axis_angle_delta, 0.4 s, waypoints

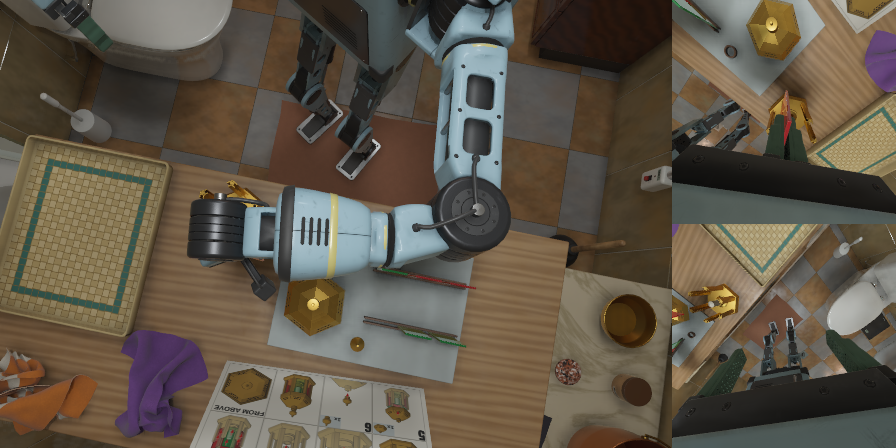R 414 -123 429, 0 0 -100, 0 -100 0, 110. L 487 243 251, 0 1 -100, 89 -45 0, 3. Base. Camera 431 386 1028, -9 -8 -99, -68 73 0

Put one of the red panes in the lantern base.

right position: 0.0 0.0 0.0
left position: 2.5 -13.2 1.1; rotation: 0.00 0.00 -1.00 28.6; gripper: 0.0
base: 0.0 0.0 0.0
